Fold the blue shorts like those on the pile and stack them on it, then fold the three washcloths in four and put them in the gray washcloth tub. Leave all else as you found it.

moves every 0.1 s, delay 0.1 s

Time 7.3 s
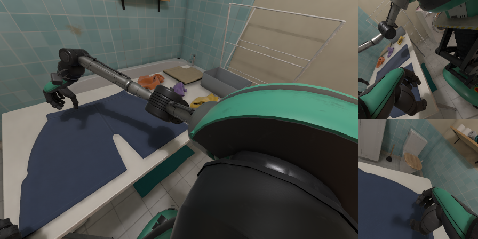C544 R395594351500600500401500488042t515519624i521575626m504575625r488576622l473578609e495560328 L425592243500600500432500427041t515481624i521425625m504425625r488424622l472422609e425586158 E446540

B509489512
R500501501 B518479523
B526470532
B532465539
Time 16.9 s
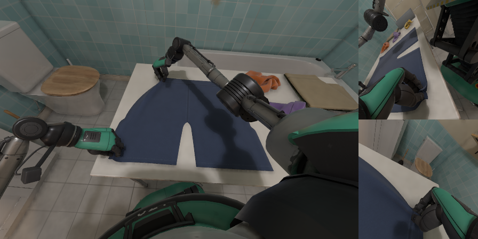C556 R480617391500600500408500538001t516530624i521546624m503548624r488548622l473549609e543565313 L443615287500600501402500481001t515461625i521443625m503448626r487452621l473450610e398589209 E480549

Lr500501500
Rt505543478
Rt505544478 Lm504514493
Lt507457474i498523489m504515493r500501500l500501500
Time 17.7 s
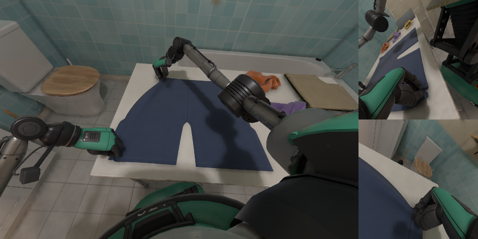C556 R480616391501600501408500538001t516532624i521547625m504548626r488548622l473549609e546566312 L444613287500600500402500481000t516459624i522445625m503447627r487453622l473451610e398589210 E480549

R508482499504502499500 L506475500499501500500t506458474
R508482499504502499500 L507475500
R508484499504503499500 L508476501m502517491
R509484500504503498500 L509477502
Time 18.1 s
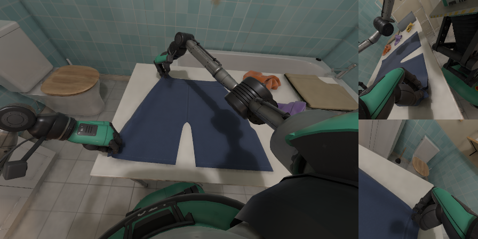C556 R483610391502600506409499541000t516532624i521548625m503547626r488548622l473549609e551567312 L446604287500600500402500482000t516458624i522444625m504447627r487453622l473451610e398588214 E480549

R509486500504503498500 L510477501
R509486499504503498500 L511477501
R509487499503503498500 L512477501
R509487499503503498500 L512477501e494490518
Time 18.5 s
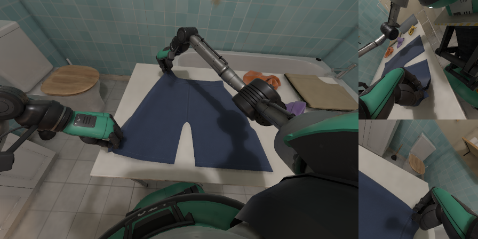C556 R487604391505599512411499545000t516533624i521548625m503547626r488548622l473549609e557568311 L450594287500600499402500482000t516459624i522444626m502447627r487453622l473451610e398587221 E480549

R510488499504503498500 L513478502t506458474e493488518
R511489499504502497500 L513478502
R511490499504502497500 L514478501e499492520
R512490499504502498500 L515479502e495487520
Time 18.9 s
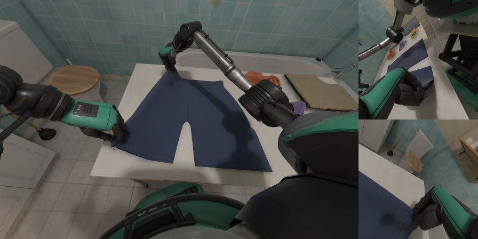C556 R492598391510598518413500549000t516533624i521548625m503547626r488548622l473549609e563567310 L457583288500600499402500482000t516459624i522444626m502447627r487453622l473451610e396582231 E480549

R512491499505502498500 L515479502e498488521
R513491499505502497500 L515480502e504491522
R513492498504502497500 L516481502
R513492499504503497500 L517482502500500500500e504490521
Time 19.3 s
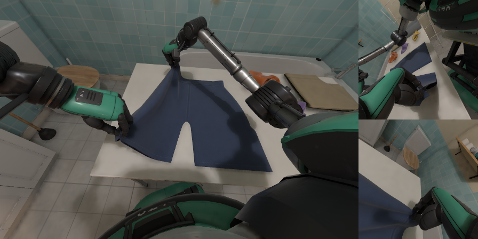C556 R496594390513596524414499551000t516533624i521548625m503547626r488548622l473549609e567567309 L462576289500600499402500482000t516459624i522444626m502447627r487453622l473451610e396579238 E480549

R513493499504503497500 L518482502e500484521
R513493499504502497500 L519483502e502485521
R514494499504502497500 L520484502
R514494499504502497500 L520485501
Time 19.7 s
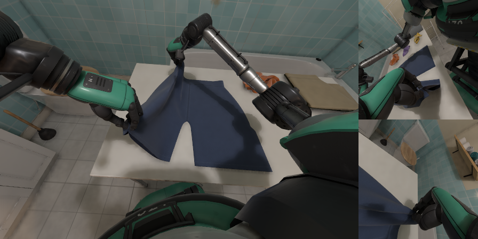C556 R502591390518594529416499554000t516533624i521548625m503547626r488548622l473549609e572567308 L470568290500600499402500482000t516459624i522444626m502447627r487453622l473451610e398573248 E480549

R512496499504502498500 L518487501
R509497499503502498500 L514491501
R505498499 L507495501
L502498500
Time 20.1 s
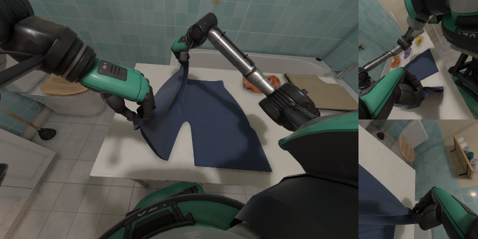C556 R507589390522592533417499556000t516533624i521548625m503547626r488548622l473549609e576567307 L478563291500600499402500482000t516459624i522444626m502447627r487453622l473451610e402570255 E480549

hold
hold
hold
hold
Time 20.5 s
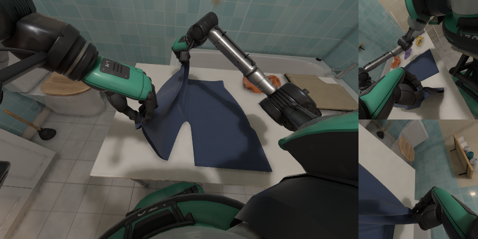C556 R508589390522592533418500557000t516533624i521548625m503547626r488548622l473549609e576566307 L478562291500600499402500482000t516459624i522444626m502447627r487453622l473451610e403570256 E480549

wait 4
R499500500
R498500500 L498500500 B500499500
R497499500 L497500500 B499497500
R496499500 L496499500 B499496499
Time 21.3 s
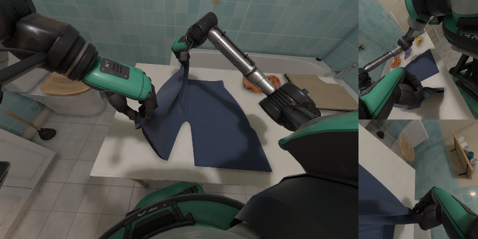C556 R507589390522592533417500556000t516533624i521548625m503547626r488548622l473549609e576567307 L478562291500600499402500482000t516459624i522444626m502447627r487453622l473451610e403570256 E480549

R495500500 L495499499 B498495499
R493500501 L493500499 B497494499
R491500500500499500500 L492500500 B497493499
R489499500 L491499500500499500500 B497493498
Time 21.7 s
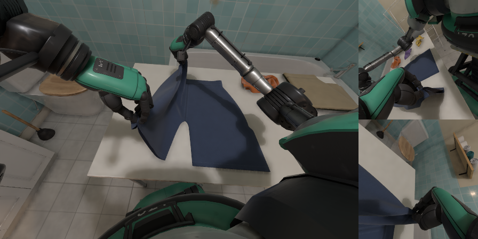C556 R506589390523592533418500557000t516533624i521548625m503547626r488548622l473549609e575567307 L476562290500600499402500482000t516459624i522444626m502447627r487453622l473451610e402570254 E480549

R488499501 L490500500 B496492498
R487499500 L489500500 B496490498
R486499499 L488499499 B496489498
R486500500501499500500 L487499500 B495488497
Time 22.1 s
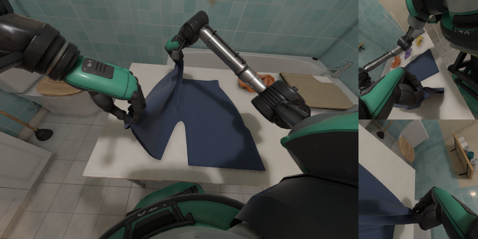C557 R504587392522592534417500555000t516533624i521548625m503547626r488548622l473549609e575564311 L476560292501600499402500480000t516458624i522444626m502447627r487453622l473451610e404568252 E480549

R484500501 L485499500 B495488497
R483498501 L485500500500499500500 B495487498
R481499500500499500500 L484500500 B494487498
R481500500 L483500500 B494486497
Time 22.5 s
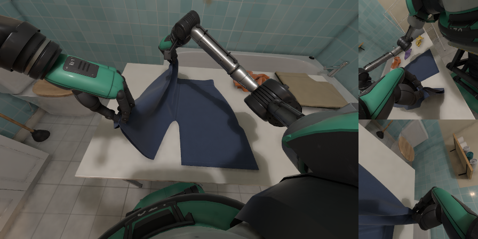C556 R494590389522591534416499555000t516533624i521548625m503547626r488548622l473549609e566567309 L466563289501600500402501480000t516458624i522444626m502447627r487453622l473451610e398571245 E480549

R481499500 L483499499500499501500 B494485496
R480499500 L482499499 B493484497
R480500500500499500500 L482499500 B493485497
R479499500 L482500499 B494485497
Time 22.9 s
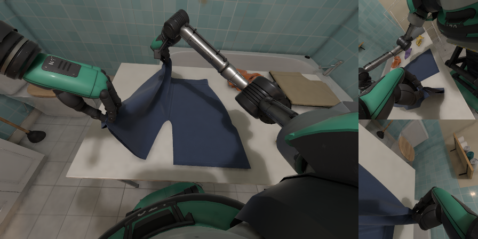C556 R487586391521591534416500554000t516533624i521548625m503547626r488548622l473549609e561562313 L461559291500600500402500478000t516458624i522444626m502447627r487453622l473451610e396566243 E480549

R478499500 L481500499499499500500 B494484497
R478499500 L481500500499499500500 B493484497
R480499500500499501500 L482499500 B493484496
R480500499 L482499499500499500500 B493484496
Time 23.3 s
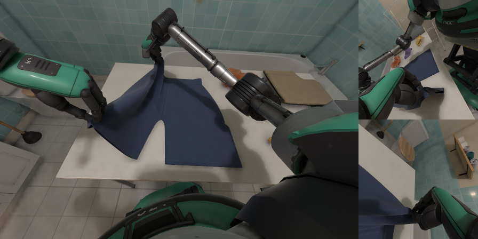C556 R477586388521592534415500553000t516533624i521548625m503547626r488548622l473549609e553561311 L453559287500600499403500477000t516458624i522444626m502447627r487453622l473451610e395566233 E480549

R479499499501499500500 L482500499 B493484497
R479500500 L482500500 B494485497
R480499500500499500500 L482499500 B494485497
R481499500 L482500500500499500500 B494486497
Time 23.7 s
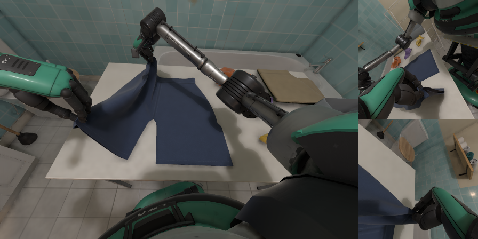C557 R471588393521591535415499552000t516533624i521548625m503547626r488548622l473549609e547561315 L447561292500600499403500477000t516458624i522444626m502447627r487453622l473451610e394567235 E480549

R482500499 L484500499 B494486497
R482499499 L484499498 B494487497
R483499499501499500500 L485499499 B494487498
R484499499 L486500499500499501500 B495488498
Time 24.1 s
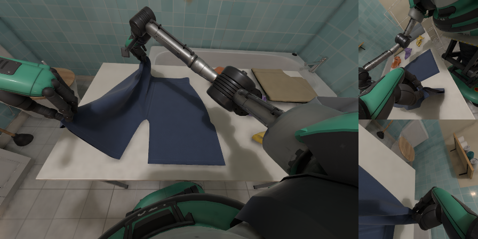C556 R461586392521592535415499552000t516533624i521548625m503547626r488548622l473549609e537557313 L437560291501600499403500477000t516458624i522444626m502447627r487453622l473451610e388565231 E480549

R485500500500499500500 L487500499 B496489498
R487500500 L488500500 B496490497
R487500499 L489500500 B496490498
R489499499 L490499499 B496491498
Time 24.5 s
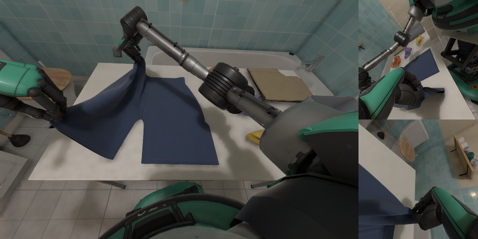C557 R456588390521592535415500552000t516533624i521548625m503547626r488548622l473549609e531556310 L431562290500600499403500478000t516458624i522444626m502447627r487453622l473451610e385566228 E480549

R490499499 L491499498 B497493499
R492499500 L493499499500499500500 B497494499
R492499500 L493500500 B498495499
R495500500 L495500500 B498496499
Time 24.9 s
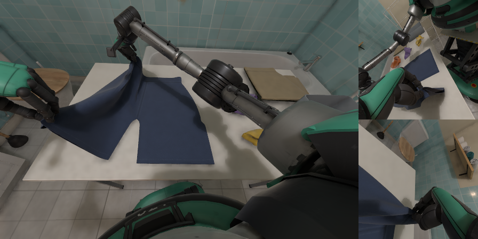C558 R449591388520591535413499550000t516533624i521548625m503547626r488548622l473549609e527557310 L428564287500600499403500474000t516458624i522444626m502447627r487453622l473451610e387568222 E480549

R496500500500499500500 L497500499 B499497499
L498499499 B499498499
R499499499
hold
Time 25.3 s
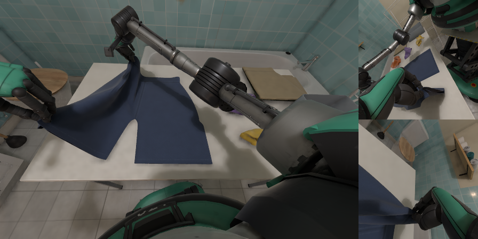C556 R449582393520592535413499550000t516533624i521548625m503547626r488548622l473549609e525547313 L426555292500600499403500475000t516458624i522444626m502447627r487453622l473451610e386559227 E480549

hold
L500500500
hold
hold
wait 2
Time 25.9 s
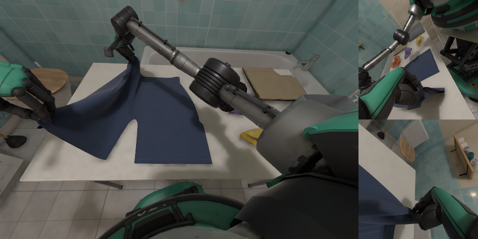C556 R448582393520591535413499550000t516533624i521548625m503547626r488548622l473549609e525547313 L426555292500600499403500475000t516458624i522444626m502447627r487453622l473451610e386559227 E480549

R502498500 L505496500e497494500
R504497499499499500500 L512491500e494487500
R507497499 L519487500e492482503
R509496499499499501500 L524485500e495485508
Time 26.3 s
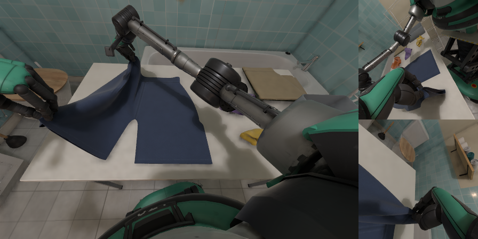C556 R450581393519592535413500549000t516533624i521548625m503547626r488548622l473549609e527547314 L431552292500600499403499475000t516458624i522444626m502447627r487453622l473451610e384554228 E480549

R510497499499499501500 L526486500
R510496500499498500500 L527488501501500500500
R509498500498498500500 L528492501
R510498500498498501500 L529494501
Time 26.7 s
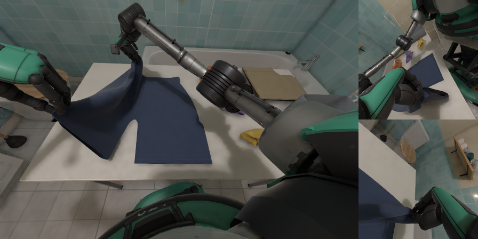C556 R453580393518592534412500547000t516533624i521548625m503547626r488548622l473549609e530549315 L440548293499600500403499475000t516458624i522444626m502447627r487453622l473451610e385552233 E480549

R510498500498498501500 L529495501
R510498501499498500500 L529496501
R510498501499498500500 L530497501
R511499500498497501500 L530497501
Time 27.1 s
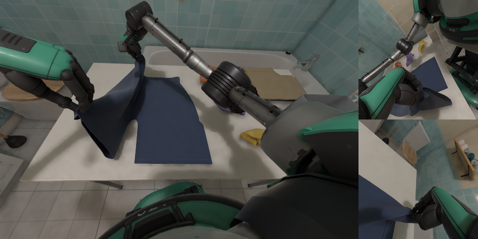C556 R458580393516593532410500544000t516533624i521548625m503547626r488548622l473549609e535550316 L455546293499600500403499475000t516458624i522444626m502447627r487453622l473451610e389552244 E480549

R512500500 L530499501
R513500501498498501500 L530501500
R513501501498498501500 L529503499
R513501501498498501500 L529505498
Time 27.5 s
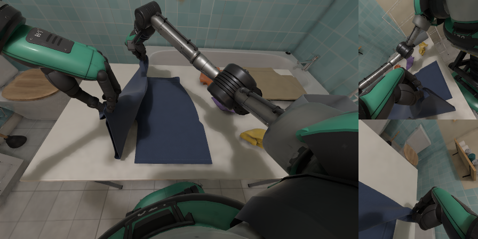C556 R463580393513594530409500542000t516533624i521548625m503547626r488548622l473549609e539552316 L466546294499600500403499475000t516458624i522444626m502447627r487453622l473451610e393552250 E480549

R514503500498498501500 L529507497
R514503501498499501500 L529508497
R514503501497499500500 L528508498
R514503501497498500500 L528509498
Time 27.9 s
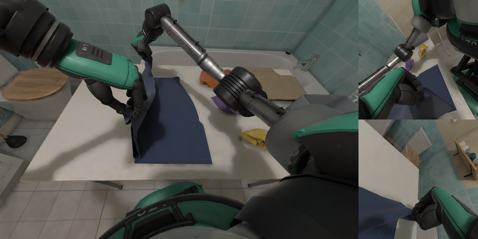C556 R469581393512596527408500539000t516533624i521548625m503547626r488548622l473549609e544554316 L480550293499600500403499475000t516458624i522444626m502447627r487453622l473451610e399553257 E480549

R513504500498498501500 L527510498
R513505500498498501500 L526511497
R513506501498498501500 L525513497501501499500
R513507501498499501500 L525516497
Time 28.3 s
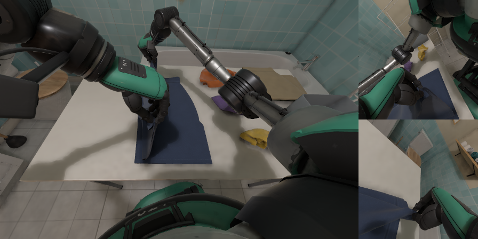C556 R474584393509597524407500536000t516533624i521548625m503547626r488548622l473549609e548556316 L491555292500600500403500475000t516458624i522444626m502447627r487453622l473451610e405555262 E480549

R513508501498499501500 L524517497500501500500
R512509500498498501500 L524518497
R512509501498498500500 L523519497
R512509501498498500500 L522520497
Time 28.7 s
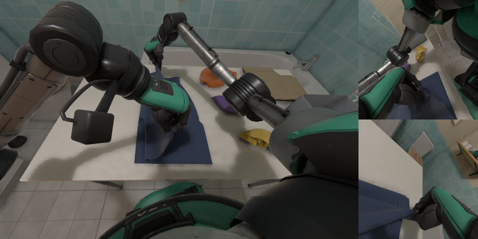C556 R479587393508597522406500535000t516533624i521548625m503547626r488548622l473549609e551557315 L500562291500600500403499476000t516458624i522444626m502447627r487453622l473451610e409558264 E480549

R511509501498498501500 L520520497
R511510500498499501500 L519521496500501499500
R511511500498499500500 L518522496
R510511501498499500500 L518523497
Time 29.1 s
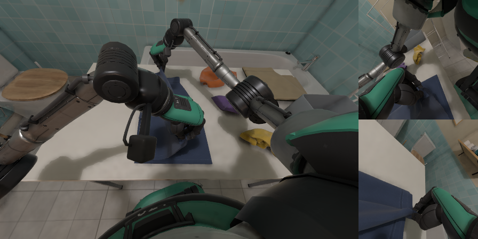C556 R484592393506598519406500533000t516533624i521548625m503547626r488548622l473549609e554559315 L509572290500600499403500477000t516458624i522444626m502448627r487453622l473451610e414562265 E480549

R510511501498499501500 L517524497501501500500
R510511501498498501500 L516525496
R509511500 L514525497
R508511500499499500500 L513525497
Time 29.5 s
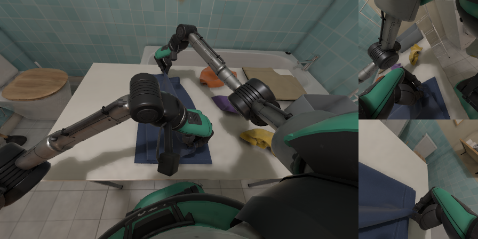C556 R488597394505599516405500530000t516533624i521548625m503547626r488548622l473549609e556560314 L516582289500600500402500478000t516458624i522444626m502448627r487453622l473451610e418566264 E480549

R507511500499499500500 L512526497500501499500
R506510501499499500500 L510526498
R506510500499499500500 L509527498500501500500
R505509500499499501500 L508527499500501500500
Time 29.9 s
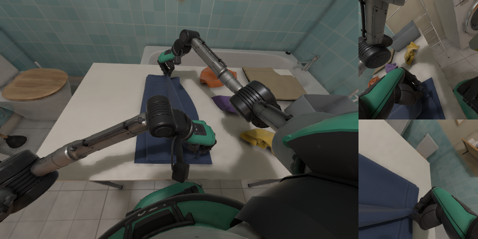C556 R491601394505599515404500529000t516533624i521548625m503547626r488548622l473549609e557562313 L521594288500600500402500479000t516458624i521444626m502448627r487453622l473451610e421571262 E480549

R504508500 L507522499
R502505501 L504516499
R501502500 L502508499
L500503499
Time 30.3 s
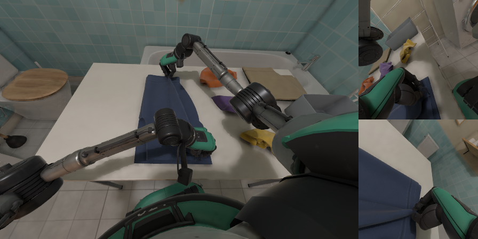C556 R493605394504599514404500529000t516533624i521548625m503547626r488548622l473549609e558563312 L523603288500600500402500480000t516458624i521444626m502448627r487453622l473451610e422574259 E480549

hold
hold
R499497500 L497493499
R497495500 L493486499
